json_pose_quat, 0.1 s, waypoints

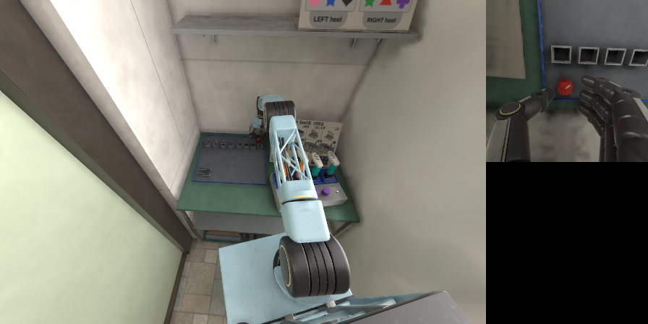R 959 -150 57, 1 3 -100, 29 96 4, 45, tips 0 -35 176, 30 33 178, 0 33 178, -30 33 178. Base. Camera 15 186 951, 62 -14 -77, -22 -98 0
{"arm": {"position": [0.959, -0.150, 0.057], "rotation": [0.004, 0.145, 0.989, 0.018], "gripper": 0.045, "thumb": [0.000, -0.035, 0.176], "index": [0.030, 0.033, 0.178], "middle": [0.000, 0.033, 0.178], "ring": [-0.030, 0.033, 0.178]}, "base": [0.000, 0.000, 0.000]}

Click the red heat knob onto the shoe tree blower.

{"arm": {"position": [0.957, -0.153, 0.053], "rotation": [0.003, 0.137, 0.991, 0.014], "index": [0.030, 0.034, 0.178], "middle": [0.000, 0.034, 0.178], "ring": [-0.030, 0.034, 0.178]}}
